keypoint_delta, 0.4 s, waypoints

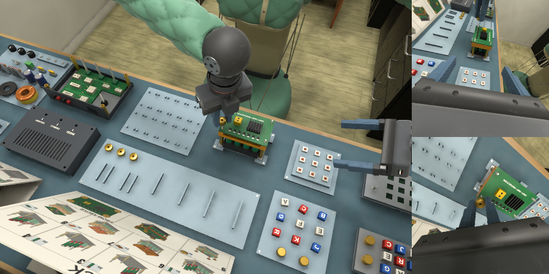R 30 579 397, 0 100 0, 92 0 39, 21. L 293 562 319, -85 41 34, 38 0 93, 96. Base. Camera 698, -1 86 52, 100 1 0

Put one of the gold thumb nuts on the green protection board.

R501512499506500503494500499 L500500500 B500500500
